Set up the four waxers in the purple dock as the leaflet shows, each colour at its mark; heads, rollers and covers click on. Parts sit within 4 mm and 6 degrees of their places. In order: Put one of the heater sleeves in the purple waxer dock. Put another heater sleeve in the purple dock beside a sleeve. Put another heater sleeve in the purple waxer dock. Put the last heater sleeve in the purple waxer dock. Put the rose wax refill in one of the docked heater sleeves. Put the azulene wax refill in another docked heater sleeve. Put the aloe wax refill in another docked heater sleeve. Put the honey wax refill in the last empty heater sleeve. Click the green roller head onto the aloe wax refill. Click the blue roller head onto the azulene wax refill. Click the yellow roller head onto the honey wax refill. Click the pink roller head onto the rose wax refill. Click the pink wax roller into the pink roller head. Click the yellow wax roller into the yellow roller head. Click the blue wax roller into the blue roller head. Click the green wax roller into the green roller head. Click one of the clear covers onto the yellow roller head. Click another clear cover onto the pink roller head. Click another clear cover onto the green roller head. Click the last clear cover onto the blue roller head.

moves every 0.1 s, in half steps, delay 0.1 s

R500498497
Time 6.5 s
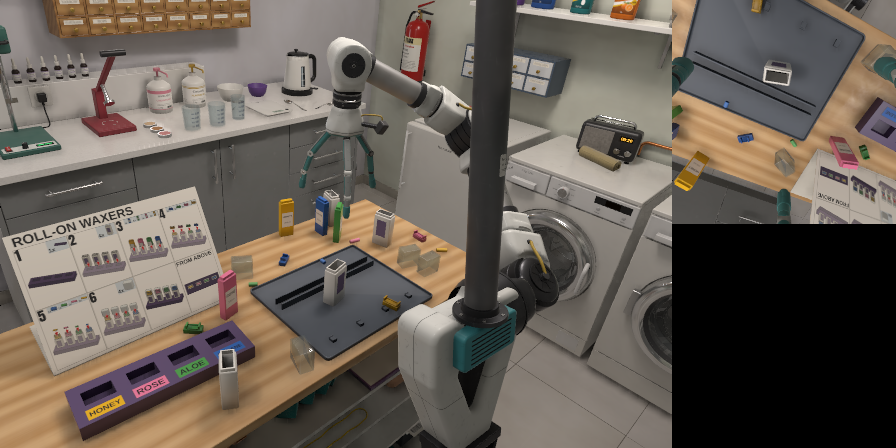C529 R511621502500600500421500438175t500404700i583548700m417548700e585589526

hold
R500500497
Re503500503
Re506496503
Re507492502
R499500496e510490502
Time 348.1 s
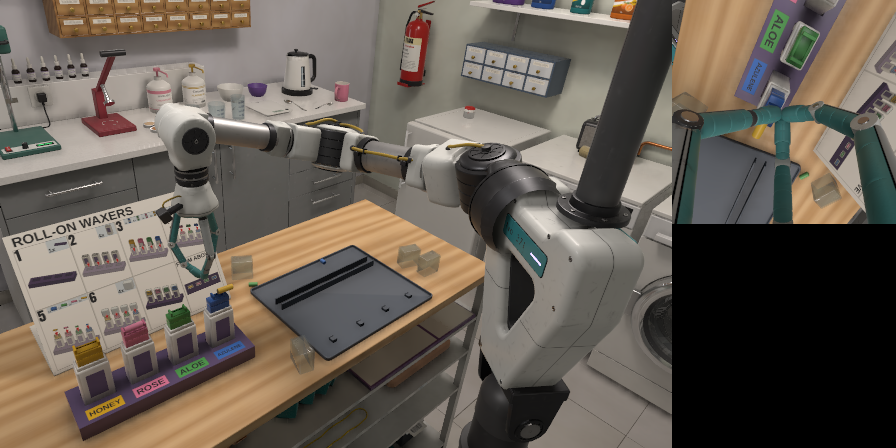C529 R441646449501600500440501580000t500491698i504501698m495501699e506596508

R531496520500502500500t500501502i498500501m502500501e527508527
R563496549500502500500
Rt500505500m503499500
Rt500506499
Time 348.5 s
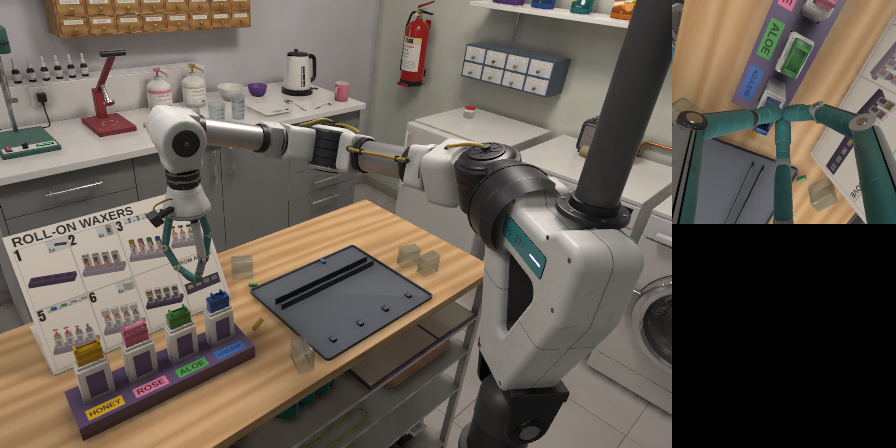C529 R442646450501600500440500580001t500491700i505502700m495502700e505596506

Rt500506500
Rt500504498i493497497m507497497
Rt500508497i488493495m512493495
Ri488493495
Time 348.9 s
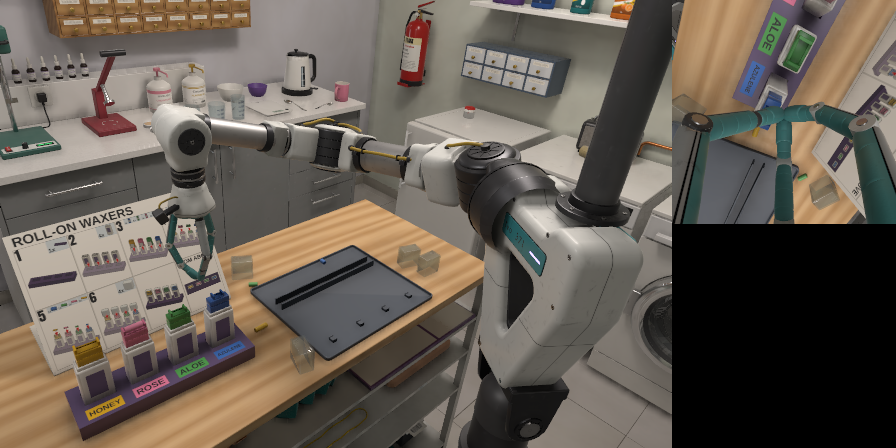C529 R442646450501600500440501580000t500494700i505503700m495503700e506596508

R504498498
R513500506t500504498i492496496m507496496
R528504520500498500500t500494499i503502498m497502498
R547508540500496500500t500485500i513508499m487508499
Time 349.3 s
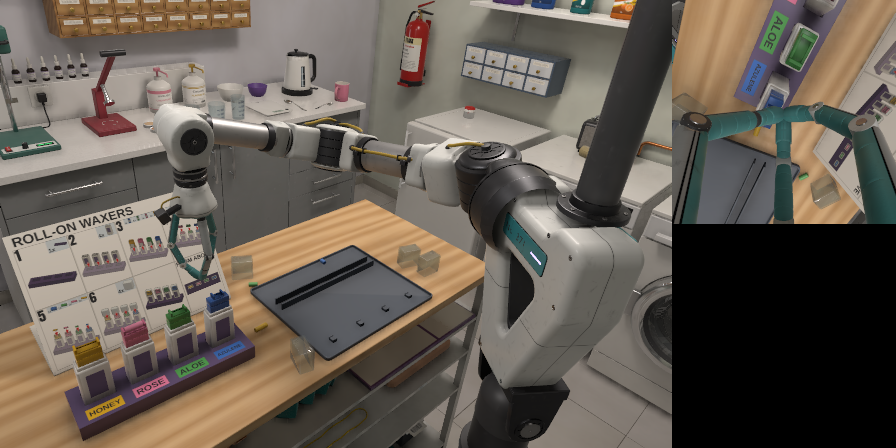C529 R443646451501600500440501580000t500493699i505502700m495502700e506596508

R565512556500492500500t500484500i515509500m485509500
R577514567500492500500t500489501
R581518568500492500500
R574526564501492499500
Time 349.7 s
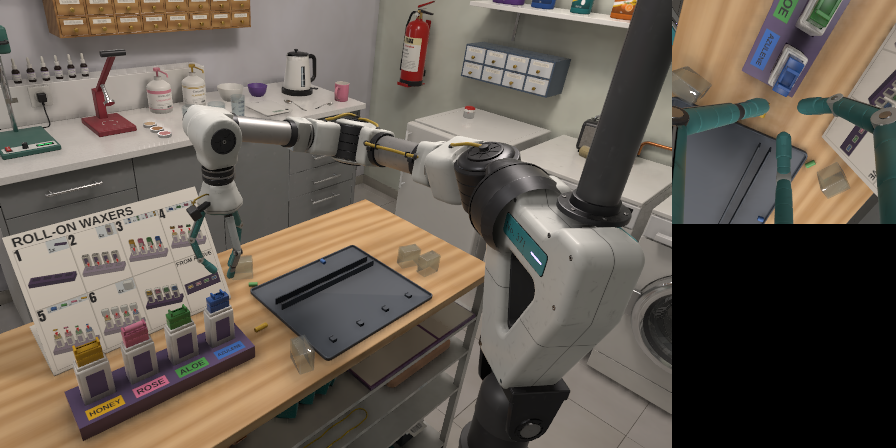C529 R454649461500600500437500577032t500477699i519511699m481511699e517595518

R564538555501492499500
R549560541501494499500
R535580527500494500500
R523594516
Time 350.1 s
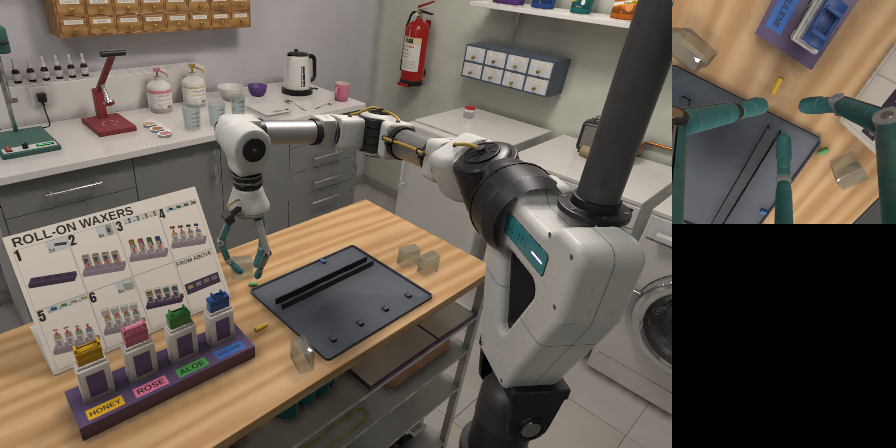C529 R465658471501600500433500574034t500476700i520511699m480511699e531593527

R518600510500496500500
R512596508
R509590505500498500500
R504576501
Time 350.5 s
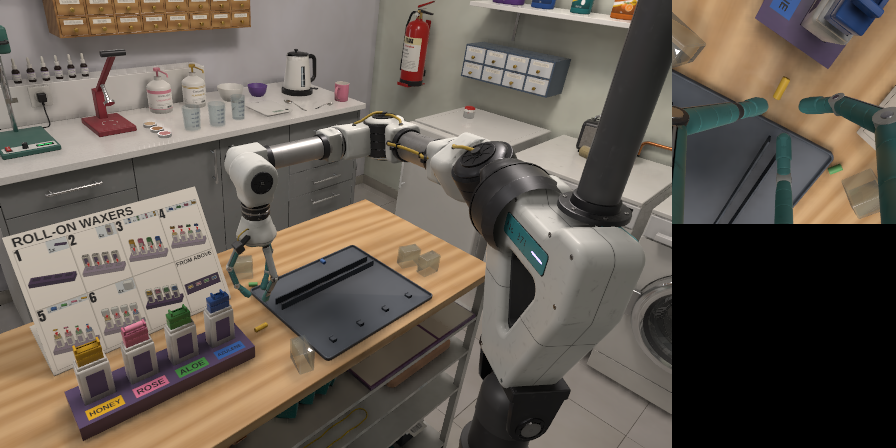C529 R468676473501600500432500573034t500476700i520511699m480511699e536595529

R503562500
R501542499
R503528497
R503516497
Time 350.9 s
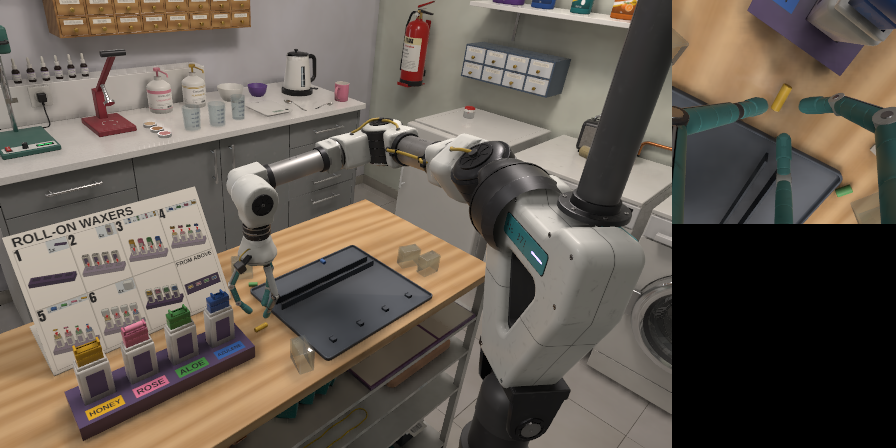C529 R468687474501600500431501573034t500476700i520511699m480511699e536598528

R501508499
hold
R501498499
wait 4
R504496498
R506496497
hold
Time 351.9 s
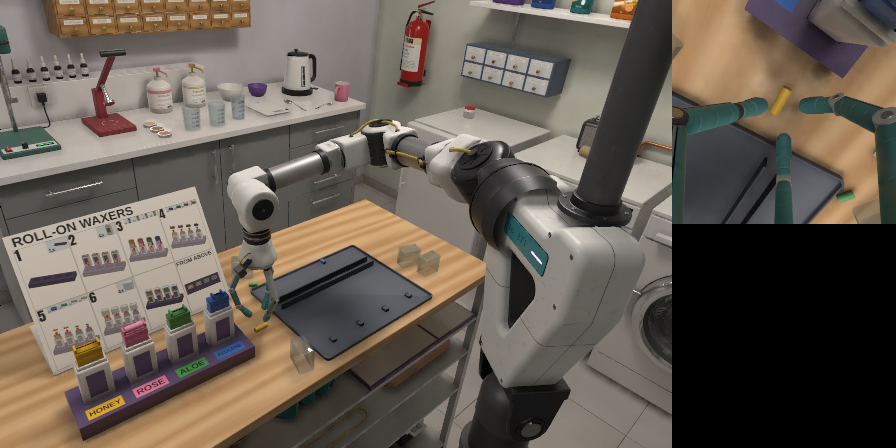C529 R468689474501600500431500573034t500476700i520511699m480511699e536599528

hold
hold
R501500499
R503504497
R503508497
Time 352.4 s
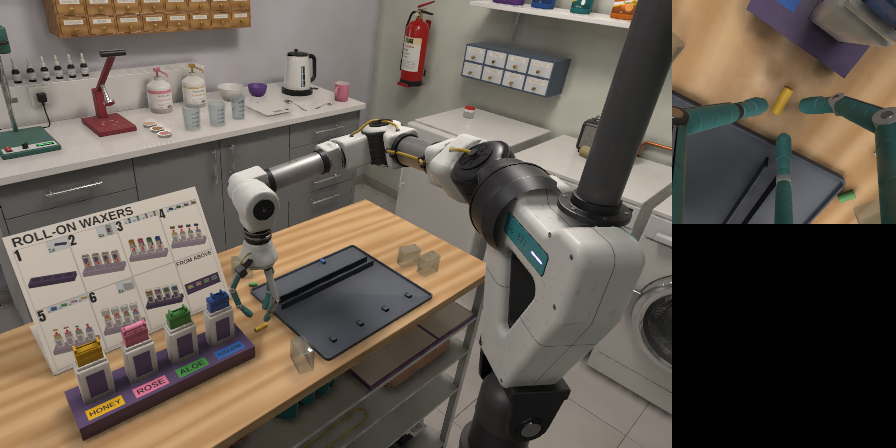C529 R468689474501600500431500573034t500476700i520511699m480511699e536599528

R503508497499498501500
R503510497
R503510497
R501510496
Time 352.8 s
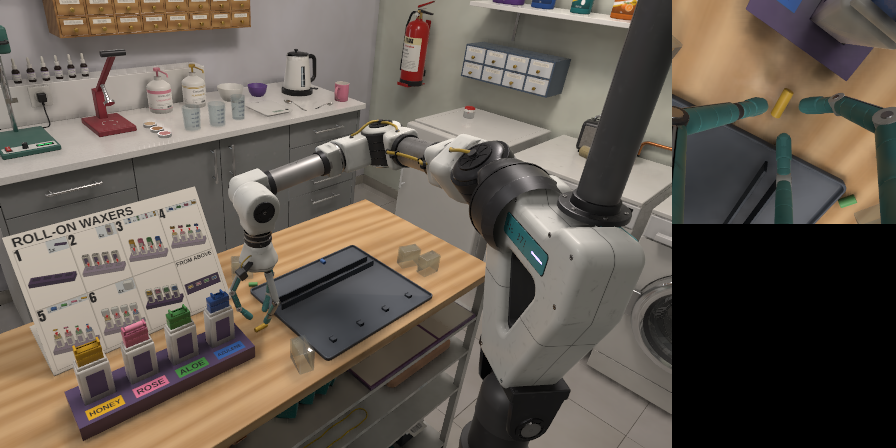C529 R468691474500600500431500572034t500476700i520511699m480511699e536599528

R501510496
R503510497
R504510498
R501508499
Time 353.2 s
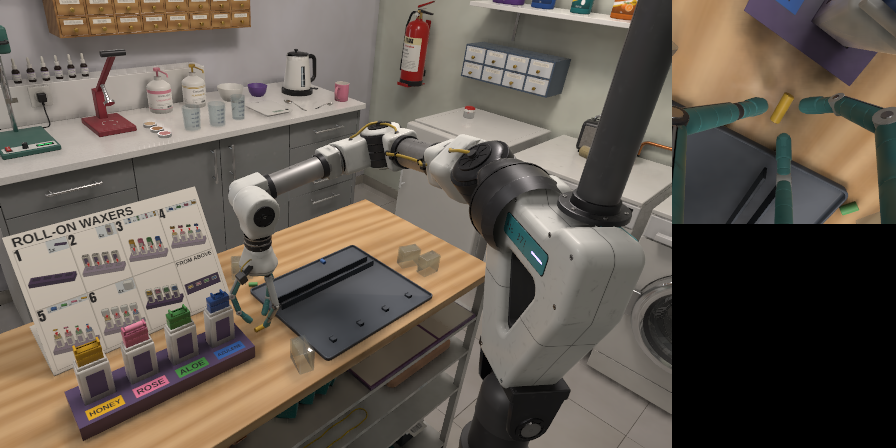C529 R468693473500600500431501572034t500476700i520511699m480511699e536600528

R501508499
R501510499
R501510499
R503510497
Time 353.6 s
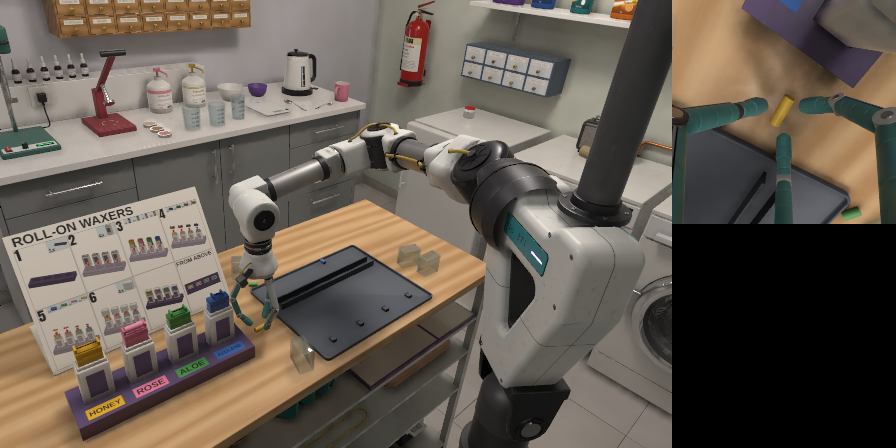C529 R468695473500600500431501572034t500476700i520511699m480511699e535601527

R503510497
R503508497
R501506499
R501504499
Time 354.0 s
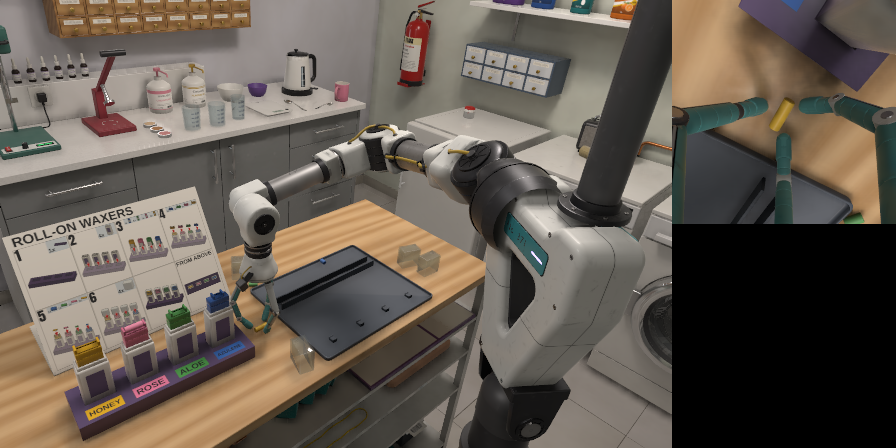C529 R468697473500600500431500572034t500476700i520511699m480511699e535602527

hold
R504502498
R504502498
R503502497
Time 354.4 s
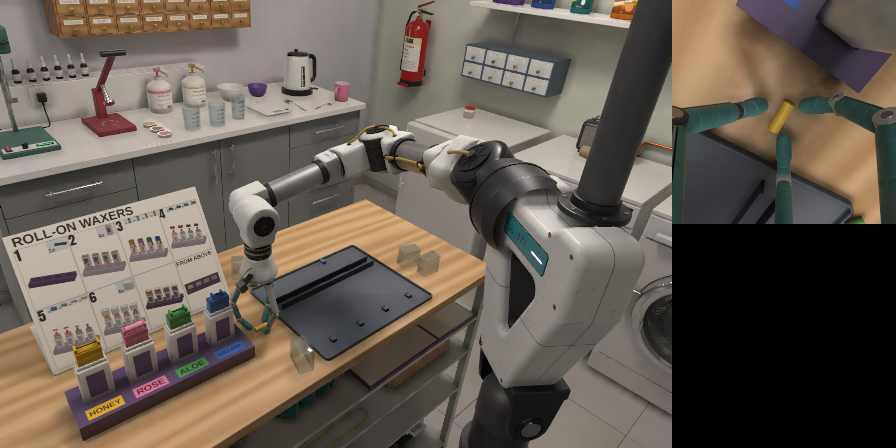C529 R468698473500600500431501572034t500476700i520511699m480511699e535602527

R501498499
hold
hold
Rm500501500
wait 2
R501496499t500502499i499500500m501499500
R503494497t500506500i496498500m504497500
Rt500505500
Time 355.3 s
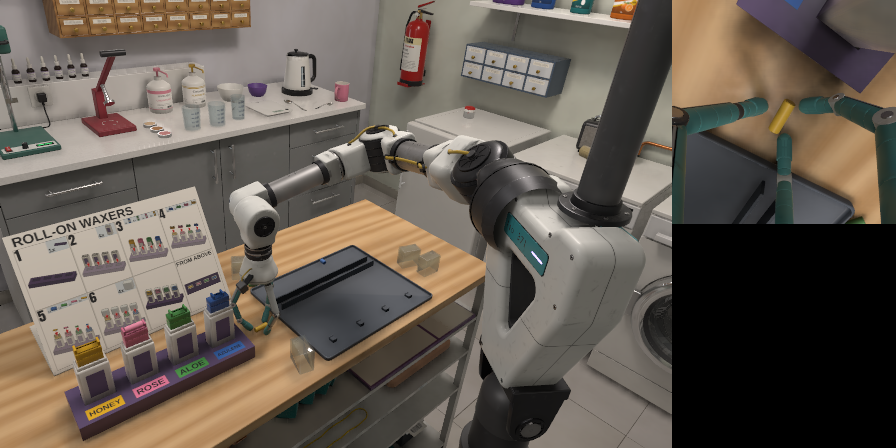C529 R468699473500600500431501572033t500477700i520511699m480512699e535602527

Rt500504500i496498500m504498500
Rt500505500i496498500m504498500
Rt500505500i496498500m504498500
Rt500505500i496498500m504498500
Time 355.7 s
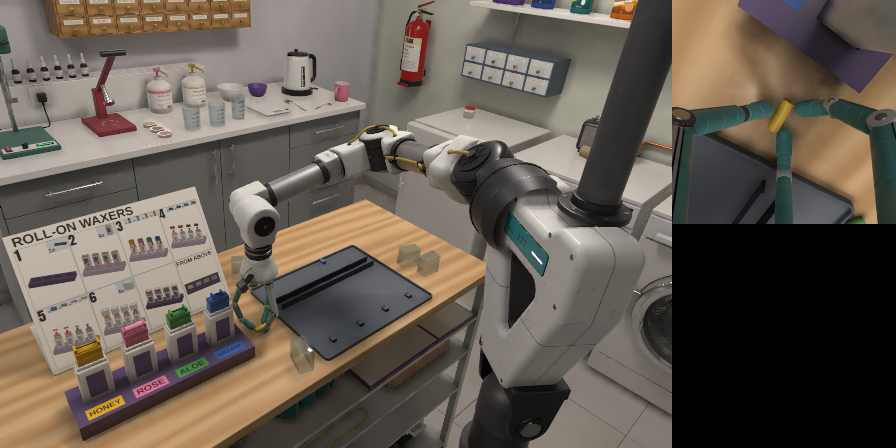C529 R468698473500600500431500572021t500483699i515509699m485509699e535602527

Rt500501500i496498500m504497500
R501498499i496497500m504497500
Ri496497500m505497500
Ri495497500m505496500
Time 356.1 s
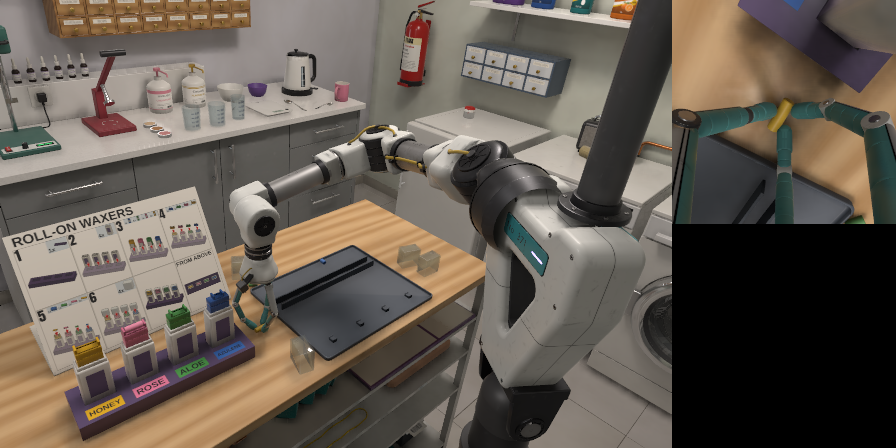C529 R468698473500600500431500572015t500485700i511507700m489507700e535602527

Ri495496499m505496499
Rt500501499i494496499m506496499
Rm506496499
Ri495496499m501498499
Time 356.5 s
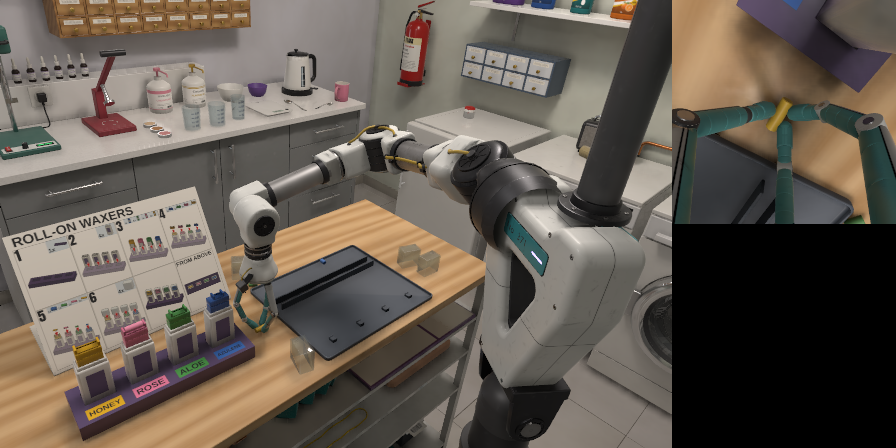C529 R468698473500600500431500572010t500484700i508505700m492505700e535602527

Rt500505499i497497498m504497498
Rt500509498i492494496m509494496
Rt500512496i489492494m513492494
hold
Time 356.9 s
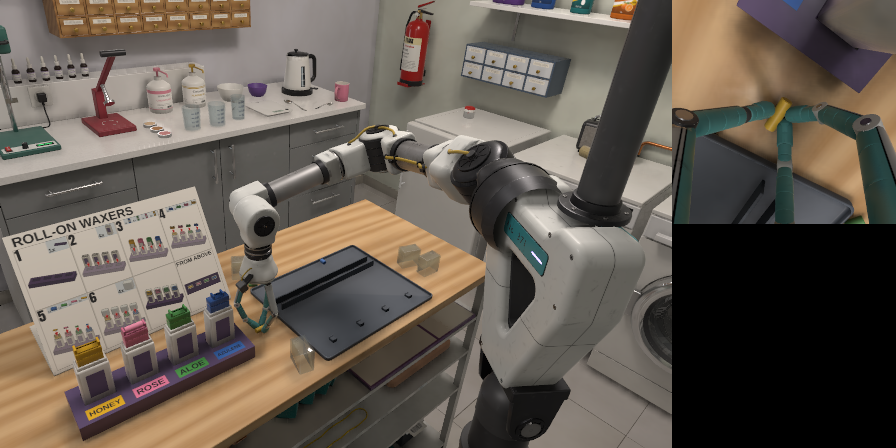C529 R468698473500600500431501572007t500484700i506504700m494504700e535602527

Rm510492495
R501494499i489492495m511492495
hold
R503492497
